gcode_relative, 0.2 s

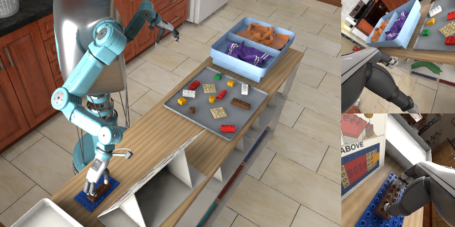R -103 -626 824, 1 -1 -100, -83 -56 0, 51, tips 16 15 125, 21 80 125, 5 81 127. L 405 65 951, 0 0 -100, -100 0 0, 96, tips 15 12 123, 21 -106 124, 4 -106 125. Base. Camera -106 -1355 1915, 26 66 -71, 94 -33 3

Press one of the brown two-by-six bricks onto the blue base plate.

T1 G91 G1 X-1.1 Y-0.1 Z2.9 A0.3 B0.1 C0.0 S52.6
